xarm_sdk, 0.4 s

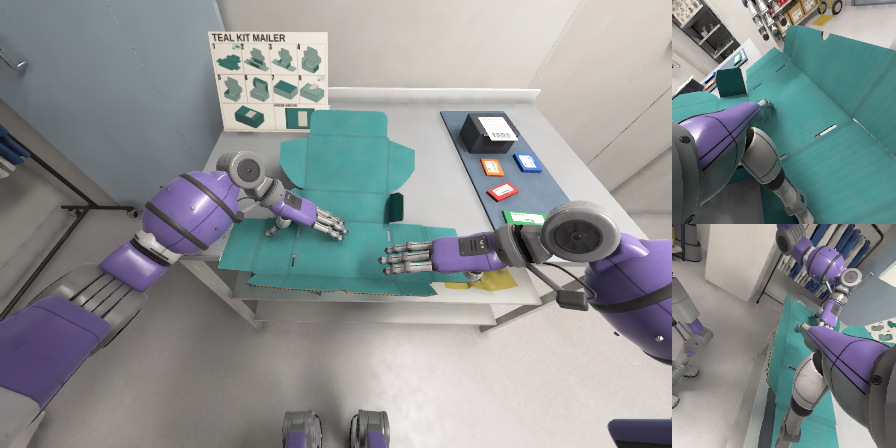R 331 -190 882, 1 4 -100, 21 98 4, 96, tips -5 -27 112, 26 143 96, 4 154 101, -18 145 98. L 476 87 816, 1 7 -100, 4 100 7, 96, tips 19 33 112, 27 -144 96, 3 -155 100, -18 -145 97. Base. Head 0 54. Camera 150 0 1326, 58 0 -81, 0 -100 0
right.set_servo_cartesian([331.1, -190.5, 882.1, 177.5, -0.1, 167.8])
right.set_gripper_position(850)
right.move_thumb(-5.2, -26.8, 112.5)
right.move_index(26.3, 143.3, 96.4)
right.move_middle(4.1, 154.2, 101.4)
right.move_ring(-17.7, 144.8, 97.5)
left.set_servo_cartesian([475.5, 87.3, 816.5, 175.7, 0.5, 177.8])
left.set_gripper_position(850)
left.move_thumb(19.3, 32.7, 112.4)
left.move_index(26.8, -143.6, 96.4)
left.move_middle(3.3, -154.7, 100.0)
left.move_ring(-17.6, -145.3, 97.3)
base.move(0.0, 0.0, 0.0)
head.move(0.0, 54.5)

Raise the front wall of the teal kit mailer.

right.set_servo_cartesian([256.2, -175.5, 855.3, 163.7, 0.2, 166.7])
right.move_thumb(-5.9, -27.6, 111.8)
right.move_index(26.3, 143.5, 96.0)
right.move_middle(4.2, 156.4, 98.4)
left.set_servo_cartesian([473.7, 89.6, 808.4, 173.9, -0.1, 178.4])
left.move_thumb(23.1, 29.3, 114.8)
left.move_index(27.2, -144.1, 95.7)
left.move_middle(1.5, -142.4, 112.1)
left.move_ring(-18.1, -145.2, 97.9)
base.move(-0.1, -0.1, 0.0)
head.move(0.2, 54.4)
